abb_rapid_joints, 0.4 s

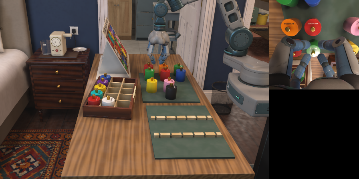R joints 73 -64 20 101 0 58 -53, 494 -219 126, 1 0 -100, 72 69 0, 34, tips 0 -26 157, 26 0 157, 0 26 157, -26 0 157. Torso joints 597. Base. Camera 684 1111 585, -5 -90 -43, -100 4 2
MoveAbsJ [72.7,-63.9,19.8,101.2,0.2,58.4,-52.7], vmax, fine, tool0;
g_MoveTo 33.5;
Set_thumb [0.0,-26.4,157.1];
Set_index [26.4,0.0,157.4];
Set_middle [0.0,26.1,157.0];
Set_ring [-26.2,0.0,157.2];
Set_torso [597.5];
Set_base [0.0,0.0,0.0];

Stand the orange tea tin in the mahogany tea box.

MoveAbsJ [78.2,-61.4,19.0,104.2,0.2,56.7,-61.2], vmax, fine, tool0;
g_MoveTo 33.3;
Set_thumb [0.0,-25.8,157.0];
Set_index [25.7,0.0,157.4];
Set_middle [0.0,25.7,157.2];
Set_ring [-25.9,0.0,157.3];
